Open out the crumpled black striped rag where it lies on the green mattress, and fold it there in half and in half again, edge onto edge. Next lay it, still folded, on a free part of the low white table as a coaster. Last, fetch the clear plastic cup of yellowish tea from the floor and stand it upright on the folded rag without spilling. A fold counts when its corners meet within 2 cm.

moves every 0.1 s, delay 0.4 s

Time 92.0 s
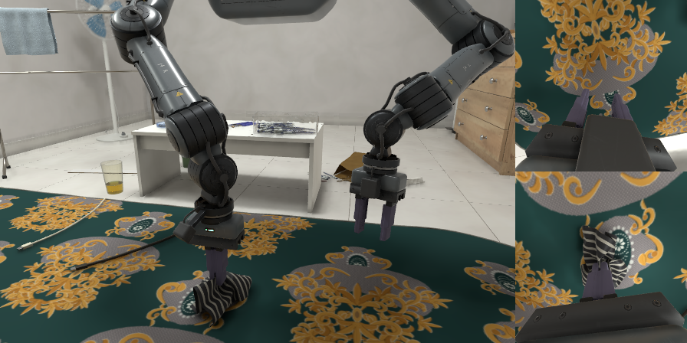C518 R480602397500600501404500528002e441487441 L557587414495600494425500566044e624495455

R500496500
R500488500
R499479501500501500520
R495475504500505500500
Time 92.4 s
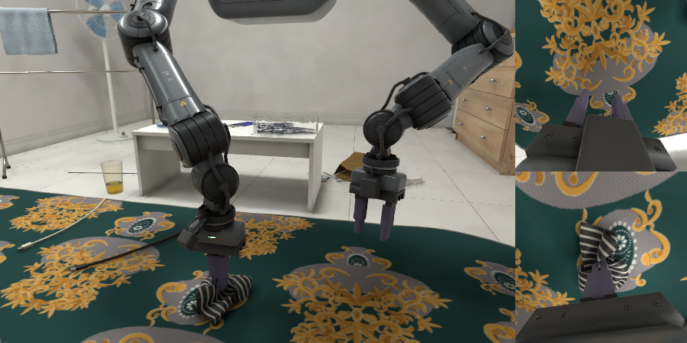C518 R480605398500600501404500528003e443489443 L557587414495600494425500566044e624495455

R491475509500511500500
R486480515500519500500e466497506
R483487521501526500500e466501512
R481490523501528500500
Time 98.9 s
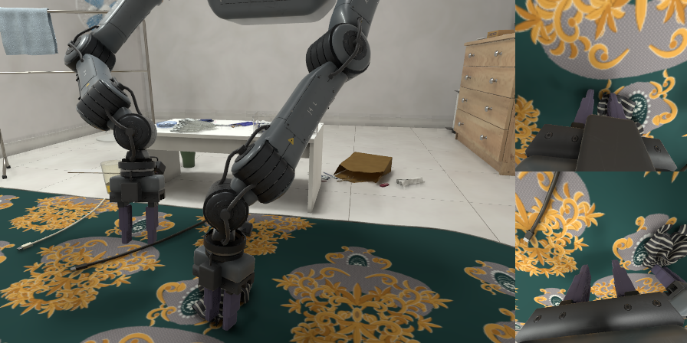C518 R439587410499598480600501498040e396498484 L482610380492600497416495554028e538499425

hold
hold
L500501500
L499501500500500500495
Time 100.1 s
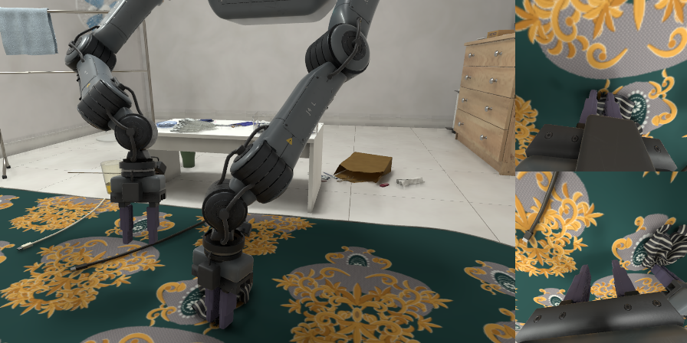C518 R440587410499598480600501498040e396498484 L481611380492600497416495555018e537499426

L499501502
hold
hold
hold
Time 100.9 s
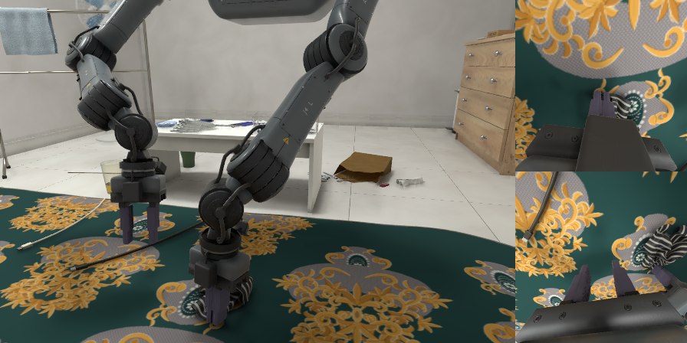C518 R440587410499598479600501498040e396498484 L480610381492600497416495555003e536499426

R523505489501497501500 L535488495503498508500
R525504489501497501500 L537489495504498509500
R524505490501497501500 L537490497504498509500
R522505491501497501500 L534492498503499509500
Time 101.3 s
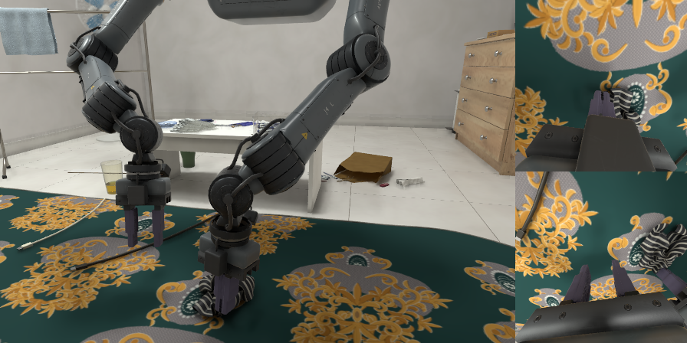C518 R444588408499598480600501499040e398499481 L486604381489599497416492554003e548504426

R518504492501497501500 L528494498503499508500
R513503494501498500500 L520495498502499506500
R506502497501499500500 L510497498501499503500
hold
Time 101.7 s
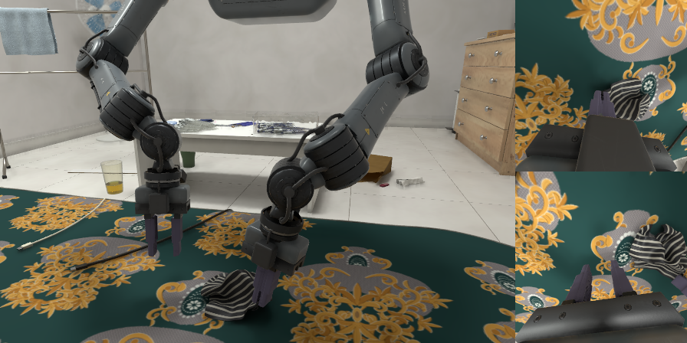C518 R454591403498598482600502504036e406501474 L502599380476597502417479551003e568507429

hold
hold
hold
hold
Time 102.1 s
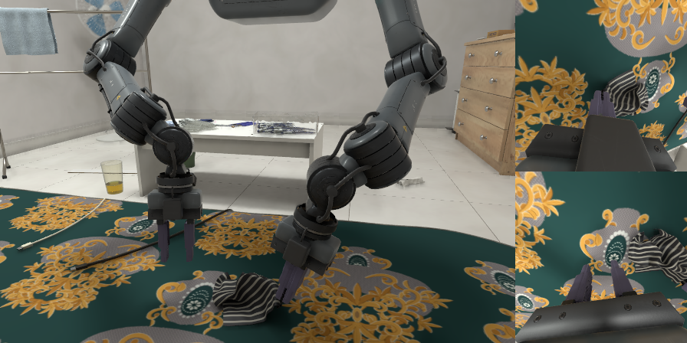C518 R460592401499599483600503507036e412502470 L510597379470595503418472550003e577508431

R502500499 L502500500
R502500500 L502500500
hold
L500500500
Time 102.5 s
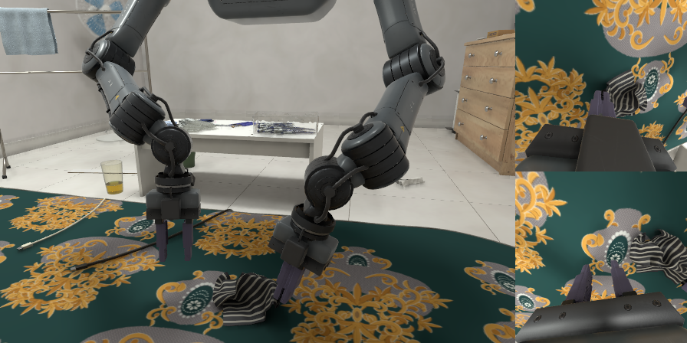C518 R459592401498599483600503507036e412502470 L509598379470595504418472550003e577508431

hold
hold
L499500500
L497500501 B500502500
L495500501 B500505500
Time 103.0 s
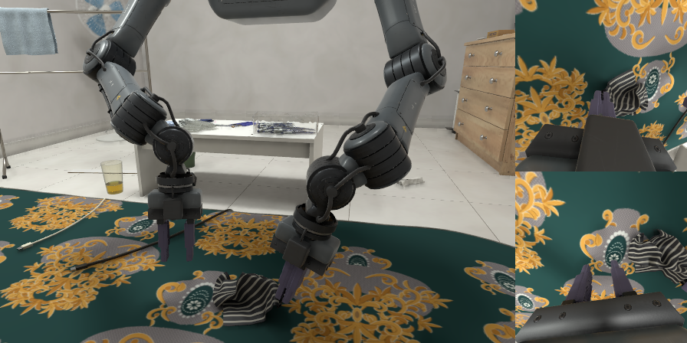C518 R460592401498599483600503507036e412502470 L509598379470595504418472549003e577508431

L494500502 B500508500
L493500502 B500510500
L491500502 B500511500
L489500503 B500512500
L486500504 B500514500
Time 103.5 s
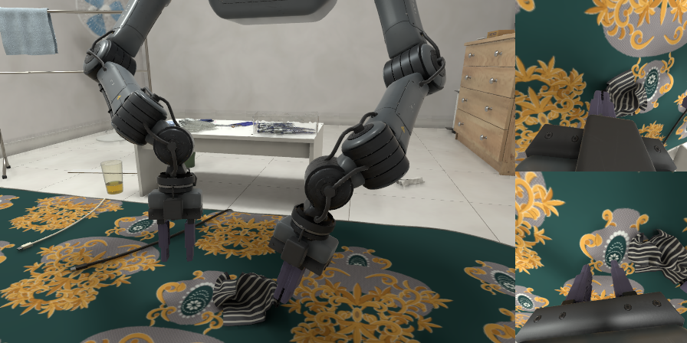C518 R460592401498599483600503507036e413502470 L509598379470595504418472550003e578508430

L485500505 B500515500
L486499504 B500515499
L487499503 B500515499
L486500503 B500514500
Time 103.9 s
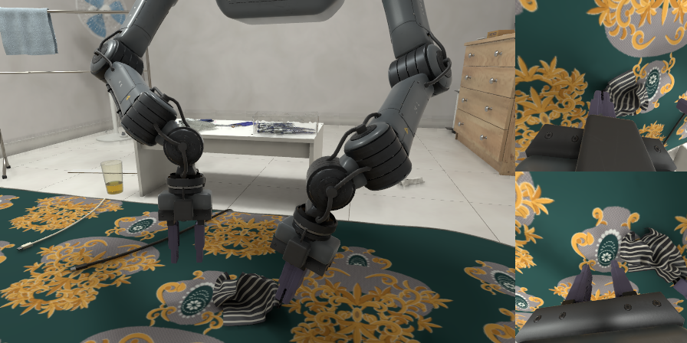C518 R465592400499599483600503507036e418502468 L509598379470595504418472549003e579508429

L487500504 B500513500
R499500500 L487500504 B500512500
L489500503 B500511500
L492500502 B500509500
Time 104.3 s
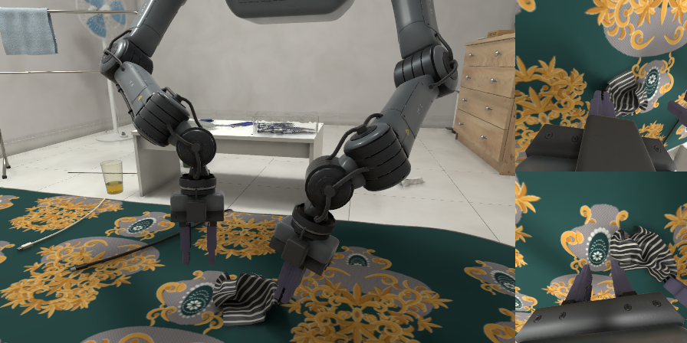C518 R472592398498599483600503506036e424502467 L509598379470595504418472550003e582509427

L494500502 B500507500
L495500502 B500504500
hold
hold
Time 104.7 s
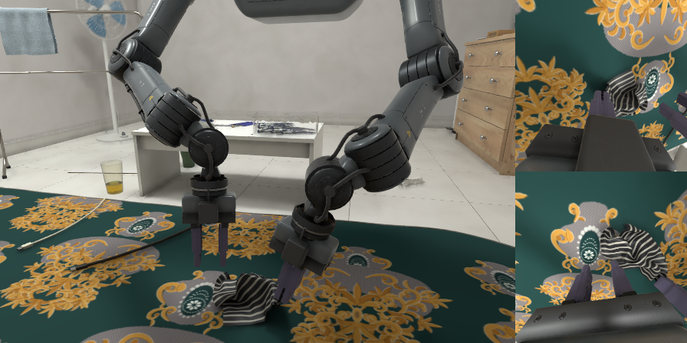C518 R477592396498599483600503506036e429502465 L509598379470595504418472550003e584509426

hold
hold
hold
hold
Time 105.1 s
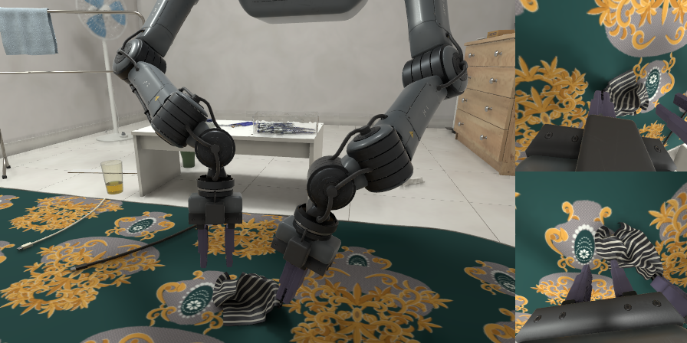C518 R479592396499599483600503506036e431502464 L510598379470595504418472550003e584509426

hold
hold
hold
R505504492501501500497 L504503500502497502500
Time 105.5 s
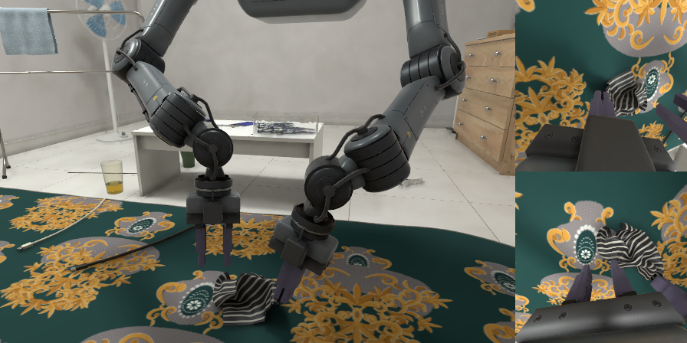C518 R478592396498599483600503506036e431502464 L509598379470595504418472550003e584509426

R511509482503503499500 L509506499503494505500
R517512472504504498500 L515509498504492507500
R520514469504505499500 L518509497505491509500
R516512474504504499500 L515508498505492508500
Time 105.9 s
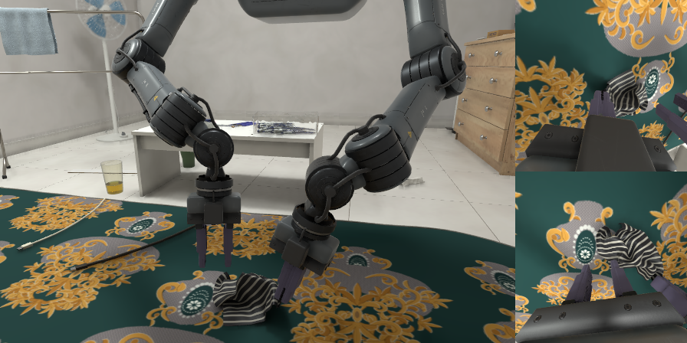C518 R478592396498599483600503506036e431502464 L509598379470595504418472550003e584509426

R511509482503503499500 L509506499503494506500
R503505491 L502504502502497503500
R498501499
hold
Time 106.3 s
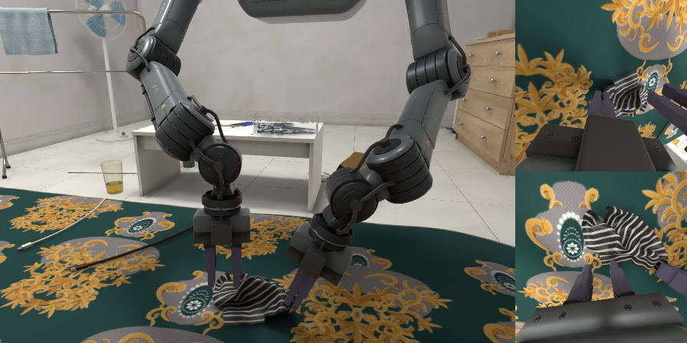C518 R484597385499599489600501501033e445501454 L514601379460591506416461538003e588510428

hold
hold
hold
R501500499 L501500499
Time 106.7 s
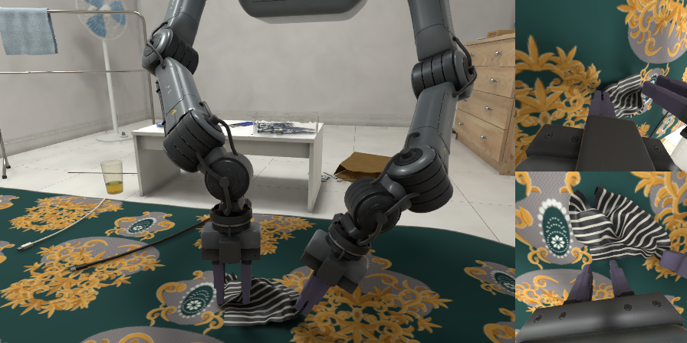C518 R487599380500600491600500498033e453499448 L517603379455589506417455532003e590511429

L500500499
hold
hold
hold
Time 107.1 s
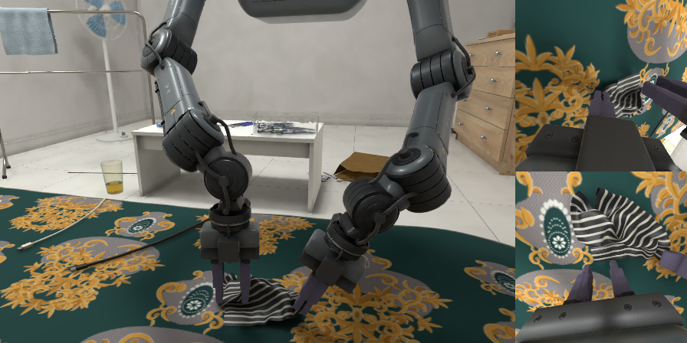C518 R487599381500600491600500498033e453499448 L517603378455589506417455532003e590511429

hold
hold
R502507499500502500500
R503514499501503500500
